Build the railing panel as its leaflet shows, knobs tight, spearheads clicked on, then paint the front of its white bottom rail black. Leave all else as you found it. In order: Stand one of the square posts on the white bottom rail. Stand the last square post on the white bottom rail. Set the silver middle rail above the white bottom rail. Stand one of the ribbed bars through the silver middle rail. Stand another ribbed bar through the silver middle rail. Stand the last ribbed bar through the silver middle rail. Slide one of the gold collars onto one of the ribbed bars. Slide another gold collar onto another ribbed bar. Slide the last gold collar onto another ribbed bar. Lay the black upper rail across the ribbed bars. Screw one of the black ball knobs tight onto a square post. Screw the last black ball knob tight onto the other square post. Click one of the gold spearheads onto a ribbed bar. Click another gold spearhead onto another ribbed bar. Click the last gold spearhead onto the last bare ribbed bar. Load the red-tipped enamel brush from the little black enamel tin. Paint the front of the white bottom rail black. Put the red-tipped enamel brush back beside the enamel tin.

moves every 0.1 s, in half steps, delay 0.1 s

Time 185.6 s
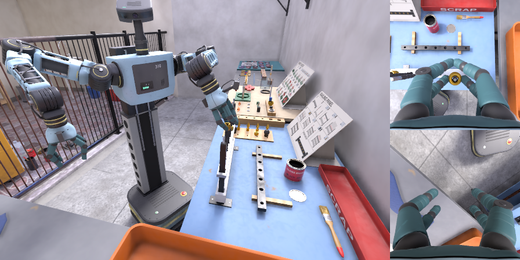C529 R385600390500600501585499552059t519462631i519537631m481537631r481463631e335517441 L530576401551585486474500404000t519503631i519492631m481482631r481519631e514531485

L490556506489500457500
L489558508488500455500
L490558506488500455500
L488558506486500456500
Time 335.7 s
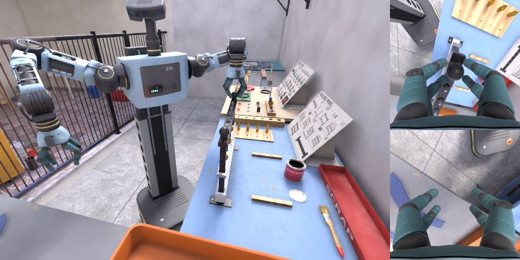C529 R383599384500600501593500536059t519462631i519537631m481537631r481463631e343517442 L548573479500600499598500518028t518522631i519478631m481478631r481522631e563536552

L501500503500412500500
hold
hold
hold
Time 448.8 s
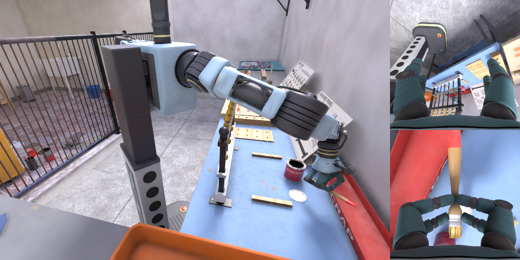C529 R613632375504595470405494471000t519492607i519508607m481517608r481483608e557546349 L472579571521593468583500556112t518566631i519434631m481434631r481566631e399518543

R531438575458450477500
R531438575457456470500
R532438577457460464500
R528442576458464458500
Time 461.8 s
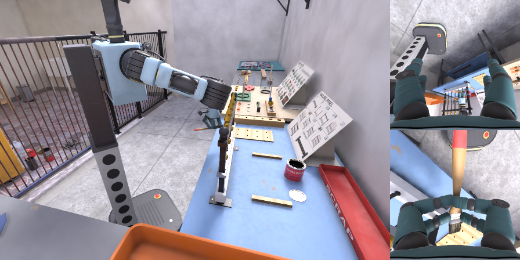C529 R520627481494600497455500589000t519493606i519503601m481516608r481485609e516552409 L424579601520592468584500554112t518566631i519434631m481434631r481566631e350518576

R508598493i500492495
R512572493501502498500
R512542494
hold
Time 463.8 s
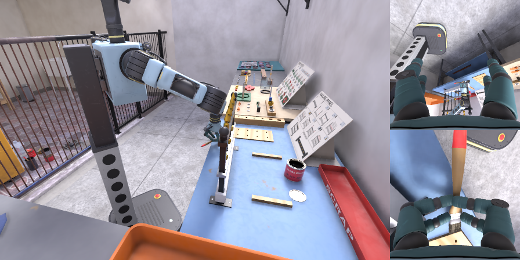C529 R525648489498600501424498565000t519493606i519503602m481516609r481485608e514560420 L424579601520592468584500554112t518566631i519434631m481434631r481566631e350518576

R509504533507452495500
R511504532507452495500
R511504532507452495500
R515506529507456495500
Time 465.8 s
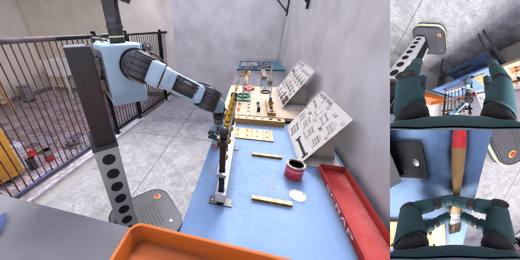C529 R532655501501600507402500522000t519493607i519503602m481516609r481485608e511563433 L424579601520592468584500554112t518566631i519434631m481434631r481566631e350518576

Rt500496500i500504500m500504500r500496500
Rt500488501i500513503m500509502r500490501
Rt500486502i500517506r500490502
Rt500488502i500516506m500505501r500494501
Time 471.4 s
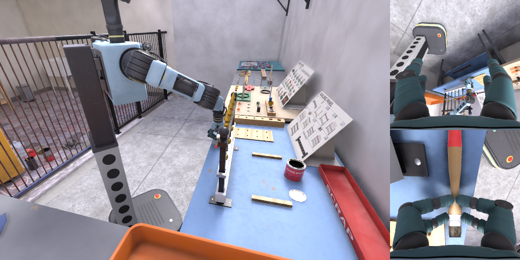C529 R531654501500600500403500522001t519492607i519508607m481517608r481483608e511562437 L424579601520592468584500554112t518566631i519434631m481434631r481566631e350518576

R501460498
R499472497
hold
hold
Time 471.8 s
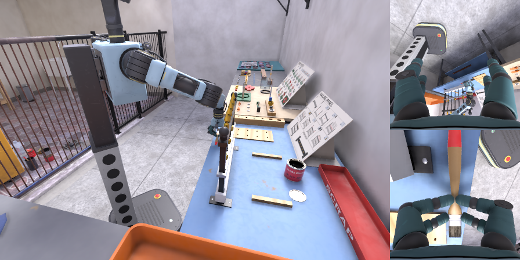C529 R531648502500600500402500522001t519492607i519508607m481517608r481483608e513560435 L424579601520592468584500554112t518566631i519434631m481434631r481566631e350518576

hold
hold
R494498488500510500500
R490496480500522500500
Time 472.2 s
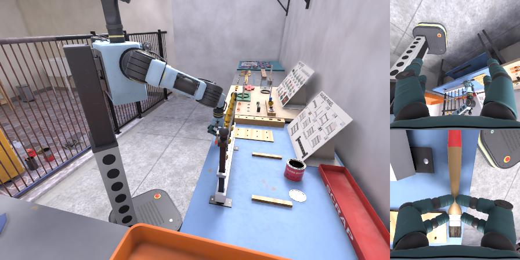C529 R531647502500600500403500522001t519492607i519508607m481517608r481483608e513559435 L424579601520592468584500554112t518566631i519434631m481434631r481566631e350518576

R481494466499538502500e509494467
R474492457498550504500e511494459
R471492449498560504500e510494452
R470492446496564503500
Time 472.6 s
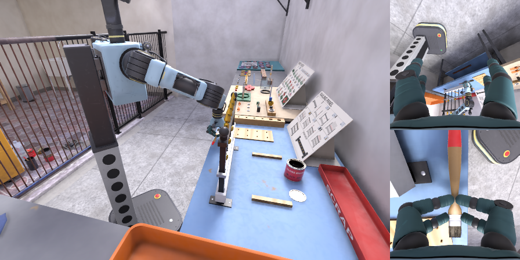C529 R529646498500600500407500538001t519492607i519508607m481517608r481483608e514559430 L424579601520592468584500554112t518566631i519434631m481434631r481566631e350518576

R470492443496564503500t500509494m500482485r500518485
R470492443496564505500
R469492445497564505500
R471494449497562505500
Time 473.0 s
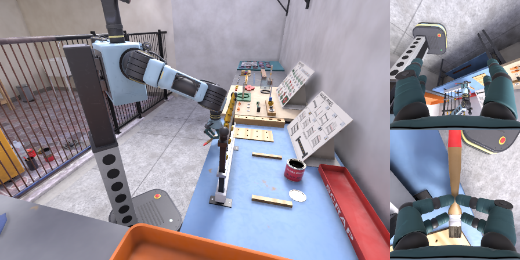C529 R525645490498600498425500567001t519492607i519508607m481517608r481483608e515558421 L424579601520592468584500554112t518566631i519434631m481434631r481566631e350518576

R478498454498556504500
R486504460496544503500
R497514470499530502500
R508522479
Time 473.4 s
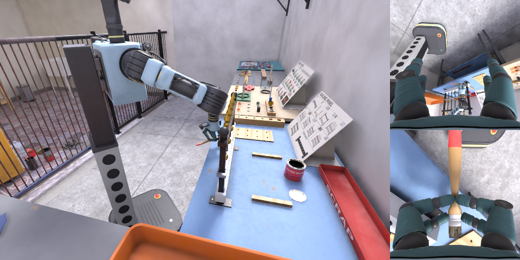C529 R521645482496600498449500586001t519492607i519508607m481517608r481483608e514559414 L424579601520592468584500554112t518566631i519434631m481434631r481566631e350518576

hold
R507512495
R502504496
hold
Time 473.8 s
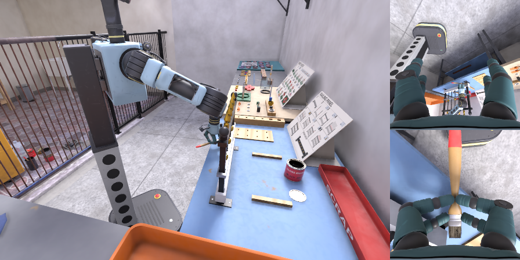C529 R522647480495600498456499590001t519492607i519508607m481517608r481483608e513560413 L424579601520592468584500554112t518566631i519434631m481434631r481566631e350518576

hold
R508500493498500499500
R516502490
R520502490
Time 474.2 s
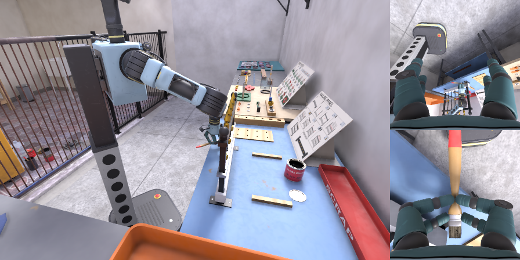C529 R522648480495600498456500590001t519492607i519508607m481517608r481483608e513560413 L424579601520592468584500554112t518566631i519434631m481434631r481566631e350518576

R520500492
R514500493
R508500493
R502500486
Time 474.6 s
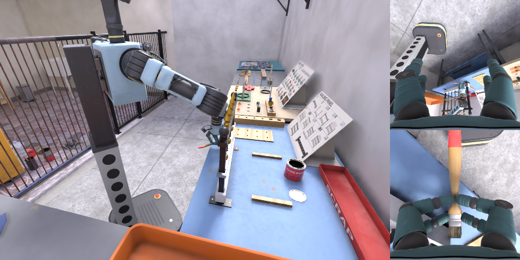C529 R525648479495600497456500590001t519492607i519508607m481517608r481483608e514560413 L424579601520592468584500554112t518566631i519434631m481434631r481566631e350518576

R499500475500500500500
R493500459
R487500443
R483500425
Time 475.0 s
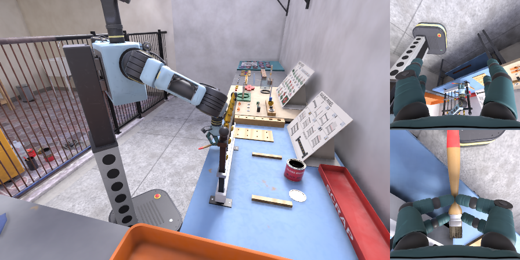C529 R524648477496600497455500589001t519492607i519508607m481518608r481483607e513559411 L424579601520592468584500554112t518566631i519434631m481434631r481566631e350518576

R478498412e490476429
R477500405e486472422
R475500399
R475500399t500508495i500486489r500517485
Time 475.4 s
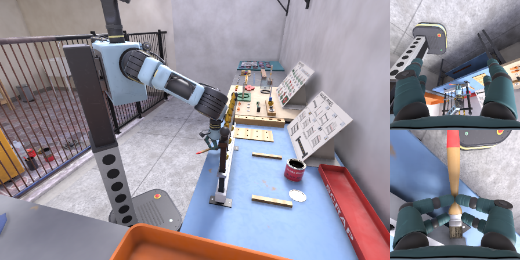C529 R522648467496600497454500589001t519492607i519508607m481518608r481483607e512556400 L424579601520592468584500554112t518566631i519434631m481434631r481566631e350518576

R474500397
R474500397
R474500397
R473500398
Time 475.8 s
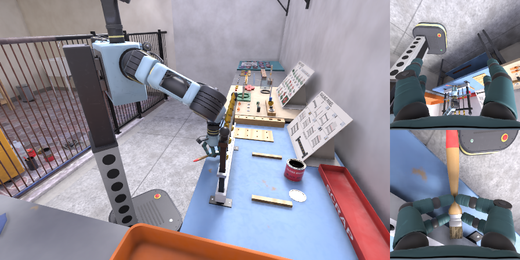C529 R517648450496600498454500589001t519491608i519508608m481518608r481483607e508552388 L424579601520592468584500554112t518566631i519434631m481434631r481566631e350518576

R473500398
R473500398
R473500398
R473500398
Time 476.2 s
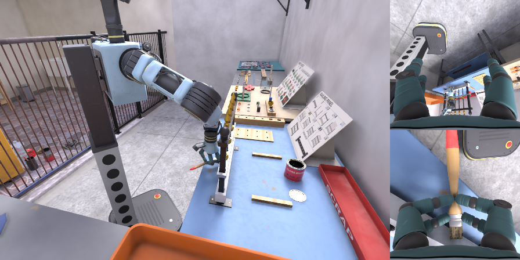C529 R513648435496600498455500589001t519491608i519508608m481518608r481483607e502546377 L424579601520592468584500554112t518566631i519434631m481434631r481566631e350518576

R473500398
R473500398
R473500398
R475500399
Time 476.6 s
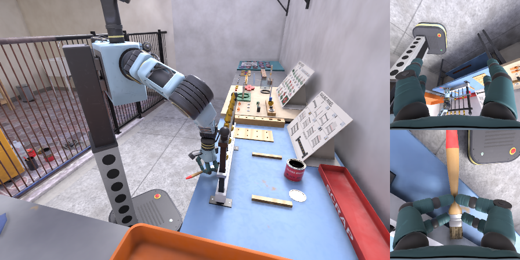C529 R509648420496600497455500589001t519491608i519508608m481518608r481483607e496539369 L424579601520592468584500554112t518566631i519434631m481434631r481566631e350518576

R473500398
R473500398t500509493i500486487m500481484r500517486
R473500398
R473500398
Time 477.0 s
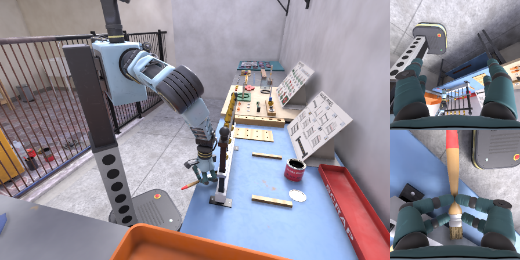C529 R505648405495600498455500589001t519491608i519508608m481518608r481483607e489532363 L424579601520592468584500554112t518566631i519434631m481434631r481566631e350518576

R472500400
R472498400
R474498401e468470487
R475500408e470472488
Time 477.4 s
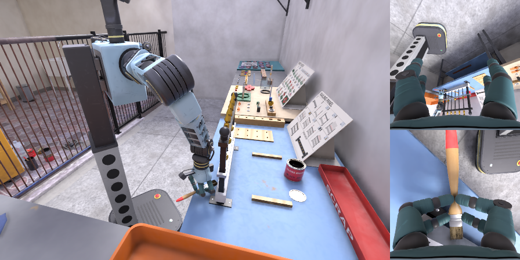C529 R501648390495600498455500589001t519491608i519508608m481518608r481484607e484526360 L424579601520592468584500554112t518566631i519434631m481434631r481566631e350518576

R481500420
R484500437
R488500450
R493500468
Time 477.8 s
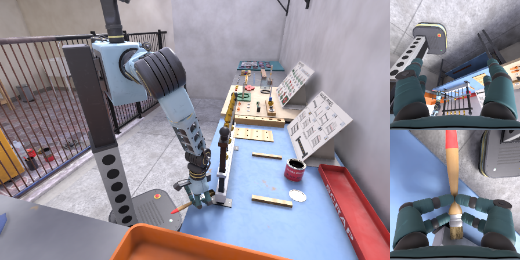C529 R497648377495600498455500589001t519491608i519508608m481518608r481484607e480522359 L424579601520592468584500554112t518566631i519434631m481434631r481566631e350518576

R495500482
R490500493
R483500499
R475500501500500500500
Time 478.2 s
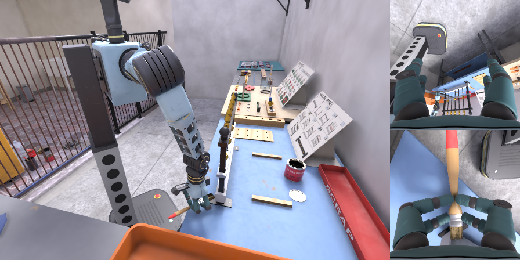C529 R496648373496600497455500589001t519491608i519508608m481518608r481484607e479521359 L424579601520592468584500554112t518566631i519434631m481434631r481566631e350518576

R472500502
hold
hold
hold
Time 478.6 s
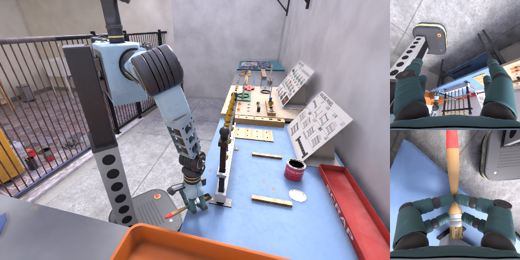C529 R493648373496600497455500589001t519491608i519508608m481518608r481484607e478520358 L424579601520592468584500554112t518566631i519434631m481434631r481566631e350518576

hold
hold
Ri500486486r500516487
hold
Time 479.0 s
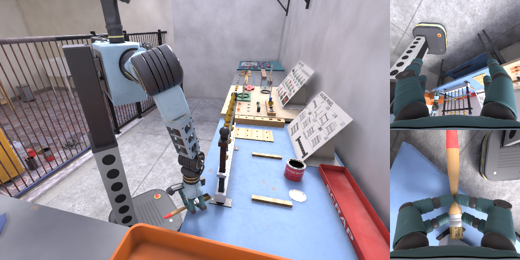C529 R492648373495600497455500589001t519491608i519508608m481518608r481484607e478520358 L424579601520592468584500554112t518566631i519434631m481434631r481566631e350518576

R497500501
hold
hold
hold
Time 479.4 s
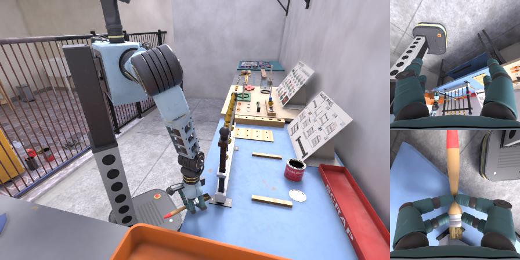C529 R492648373495600497455500589001t519491608i519508608m481518608r481483607e478520358 L424579601520592468584500554112t518566631i519434631m481434631r481566631e350518576

R503482499
R507462495
R511430490
R515406487e449424500
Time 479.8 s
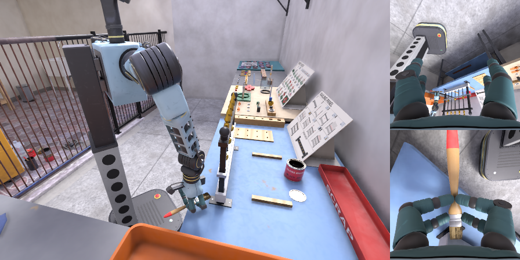C529 R492646373496600497455500589001t519491608i519508608m481518608r481483607e477519358 L424579601520593468584500554112t518566631i519434631m481434631r481566631e350518576

R522380486e433408506
R526360483e418400514
R528350483e412400522
R528344483e405410528
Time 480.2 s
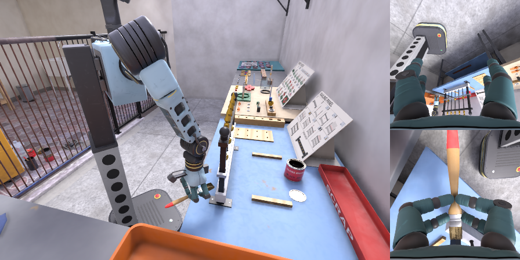C529 R495630371496600497455501589001t519491608i519508608m481517608r481483607e468506359 L424579601520593468584500554112t518566631i519434631m481434631r481566631e350518576

R528342483e401424530
R526346483
R522362486
R521384488e422488514
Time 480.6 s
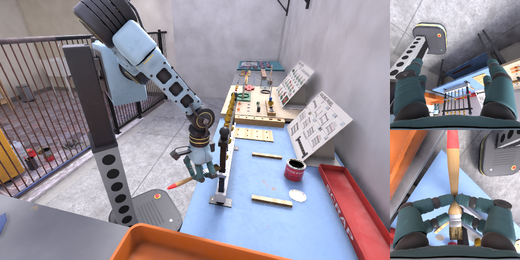C529 R500605368496600497455501589001t519491608i519508608m481517608r481483607e453492363 L424579601520592468584500554112t518566631i519434631m481434631r481566631e350518576

R519400489e407556482
R519400487e398618458
R521382484e418622458
R524362478e455596469
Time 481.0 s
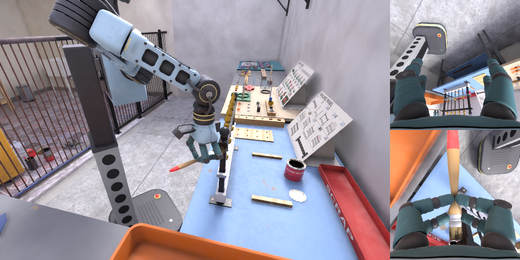C529 R503588367496600498455500589001t519491608i519508608m481517607r481483607e439496363 L424579601520592468584500554112t518566631i519434631m481434631r481566631e350518576

R526350479e492558480
R529344481e516528485
R531342482
R531348486
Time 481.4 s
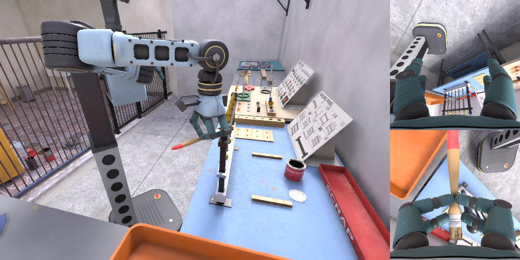C529 R507566364496600498455500589001t519491608i519508608m481517607r481483607e434508359 L424579601520592468584500554112t518566631i519434631m481434631r481566631e350518576

R535358492
R541382506e558462503
R551414522e564460506
R562456543
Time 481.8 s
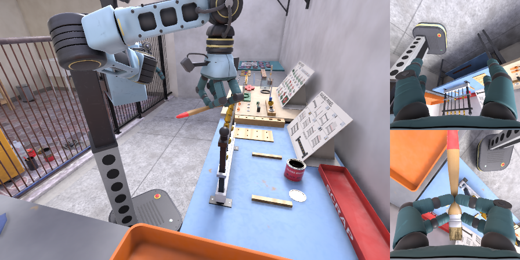C529 R513544362496600498455500589001t519491608i519508608m481517607r481483607e441505358 L424579601520592468584500554112t518566631i519434631m481434631r481566631e350518576

R571500565
R580538583t500510492i500486485m500482486r500517488
R584564593
R586580599
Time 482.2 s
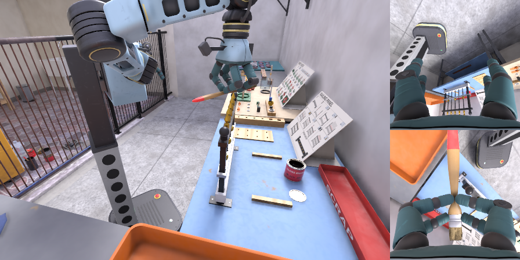C529 R523540370495600497455500589001t519491608i519508608m481517607r481483607e452501359 L424579601520592468584500554112t518566631i519434631m481434631r481566631e350518576

R584588602
R583592604
R582592606
R584592607
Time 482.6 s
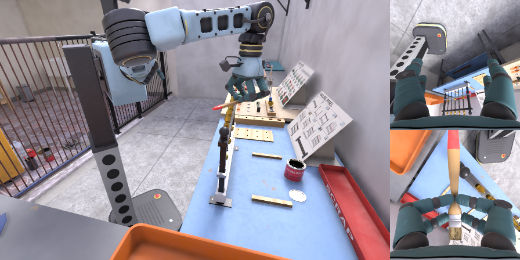C529 R534551384494600497455500589001t519491608i519508608m481517607r481483608e469505359 L424579601520593468584500554112t518566631i519434631m481434631r481566631e350518576

R585592605
R583594604
R583594604
R581594603e606654584
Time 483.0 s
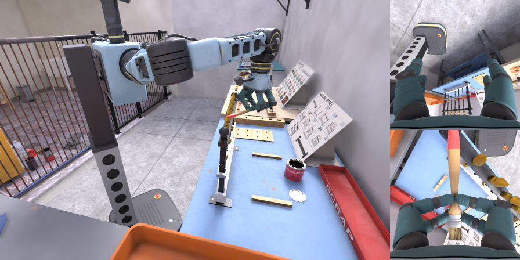C529 R549566402494600497454500589001t519491608i519508608m481517607r481482608e488519363 L424579601520593468584500554112t518566631i519434631m481434631r481566631e350518576

R581590603e591632597
R575582598
R566570589
R556550573
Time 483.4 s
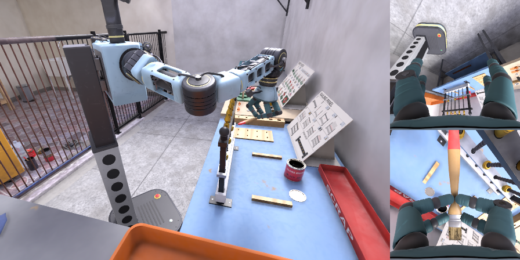C529 R562581417494600498455499589001t519491608i519508608m481517607r481482608e503541377 L424579601520593468584500554112t518566631i519434631m481434631r481566631e350518576

R547524556
R536506537t500510491m500483487r500518486
hold
R509496509
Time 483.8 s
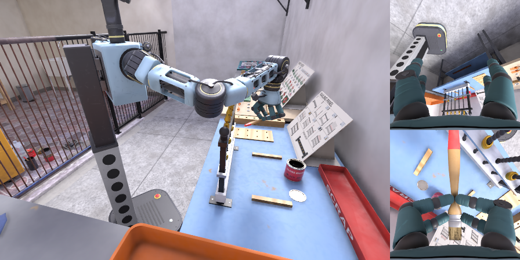C529 R571587427494600498455499589001t519491608i519508608m481517607r481482608e510547388 L424579601520593468584500554112t518566631i519434631m481434631r481566631e350518576

hold
hold
hold
hold
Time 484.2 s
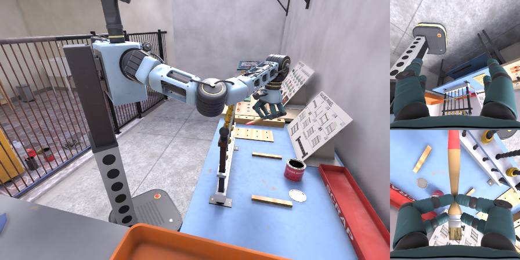C529 R572586428495600497455500589001t519491608i519508608m481517607r481482608e511547390 L424579601520592468584500554112t518566631i519434631m481434631r481566631e350518576

B504495500
B510485500
B518474499
B525464499
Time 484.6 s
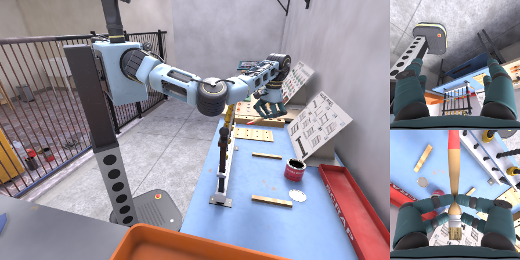C529 R573585428496600497455501589001t519491608i519508608m481517607r481482608e514547389 L426579600521592467584500554112t518566631i519434631m481434631r481566631e353518575

B531455498
Rm500483488 B535449498
B536447498
B536448499
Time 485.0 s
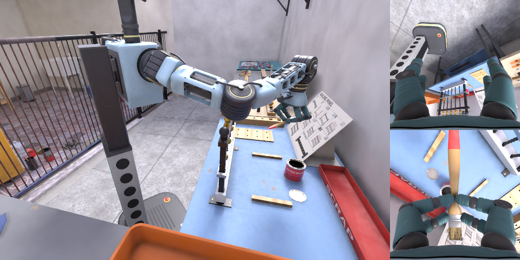C529 R594586417495600497455500589001t519491608i519508608m481517607r481482608e533547380 L447579591520592468585500553112t518566631i519434631m481434631r481566631e373518566

B534451499
B530457499
B524465499
B517476499
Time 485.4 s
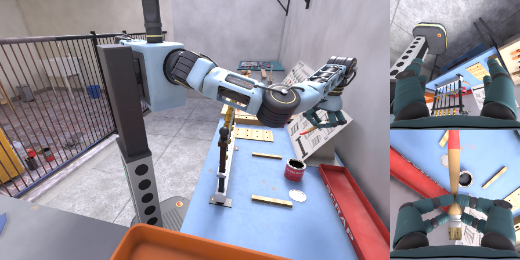C529 R617587406495600498456500590001t519491608i519508608m481517607r481482608e555547369 L471579580520593468585501553112t518566631i519434631m481434631r481566631e395518556

B509487499
hold
hold
hold
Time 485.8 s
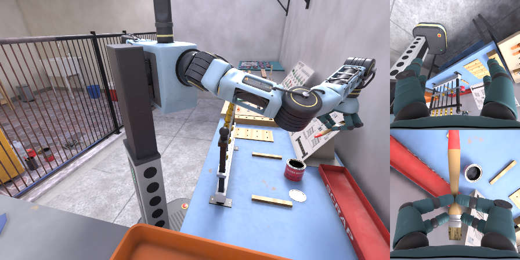C529 R624587402495600498456500590001t519491608i519508608m481517607r481482608e562547365 L478579576520593468585500553112t518566631i519434631m481434631r481566631e403518552

hold
Rm500484489r500518485
hold
hold
